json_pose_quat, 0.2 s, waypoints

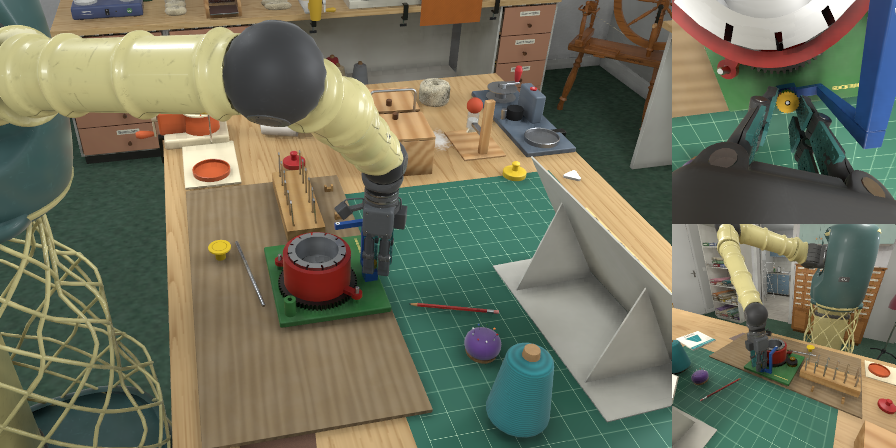R 699 -336 73, 0 0 -100, 57 82 0, 26. Base. Camera 218 -1276 919, 31 75 -58, 92 -38 0
{"arm": {"position": [0.699, -0.336, 0.073], "rotation": [0.002, -0.297, -0.955, -0.001], "gripper": 0.026}, "base": [0.000, 0.000, 0.000]}

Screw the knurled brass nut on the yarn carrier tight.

{"arm": {"position": [0.697, -0.337, 0.072], "rotation": [0.002, -0.393, -0.919, -0.001], "gripper": 0.021}}
